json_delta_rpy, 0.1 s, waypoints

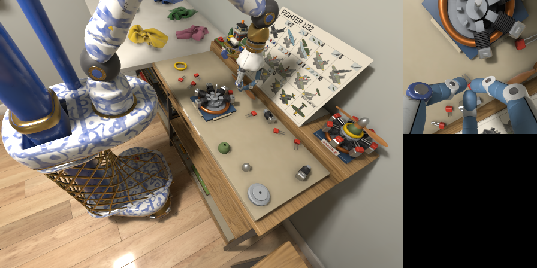R 507 -180 994, 1 -4 -100, 93 36 -1, 6, tips 0 -13 145, 9 5 144, -9 5 144. Base. Camera 52 -597 1451, 35 49 -80, 88 -47 10

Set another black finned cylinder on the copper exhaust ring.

{"arm": {"position": {"x": 87.1, "y": -91.7, "z": -50.0}, "rotation": {"roll": 2.0, "pitch": 0.0, "yaw": -31.4}, "grip": 0.10, "thumb": {"thumb_x": 0.0, "thumb_y": -1.6, "thumb_z": 2.1}, "index": {"index_x": 4.1, "index_y": 2.3, "index_z": 2.5}, "middle": {"middle_x": -4.5, "middle_y": 2.2, "middle_z": 2.6}}, "base": {"forward": 0.0, "left": -0.4, "turn_left": 0.1}}
